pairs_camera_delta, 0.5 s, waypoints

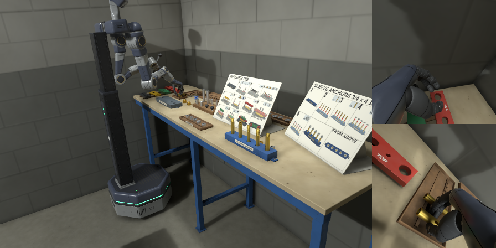R -62 -255 2280, 14 96 25, 87 -24 43, 15, tips 15 31 124, 24 60 125, 7 61 125, -10 42 56, -22 41 51. L -203 -463 2460, 66 48 58, 52 26 -81, 26, tips 15 -26 125, 24 -68 125, 6 -67 125, -10 -40 66, -21 -39 59. Base. Camera 595, -8 -93 -35

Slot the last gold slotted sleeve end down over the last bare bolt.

R: position x=-3 y=-31 z=-14 rotation rx=+0.9 ry=+0.5 rz=+0.0 grip=-14 thumb thumb_x=+1 thumb_y=+8 thumb_z=-2 index index_x=-1 index_y=-4 index_z=-1 middle middle_x=-1 middle_y=-3 middle_z=-2 ring ring_x=+0 ring_y=-1 ring_z=+0 little little_x=+1 little_y=-1 little_z=+1 | L: position x=+0 y=+0 z=+0 grip=-1 thumb thumb_x=+0 thumb_y=+0 thumb_z=+0 index index_x=+0 index_y=+1 index_z=+0 middle middle_x=+0 middle_y=+0 middle_z=+0 ring ring_x=+0 ring_y=+0 ring_z=-1 little little_x=+0 little_y=+1 little_z=-1 | base forward=+0 left=+0 turn_left=+0.0
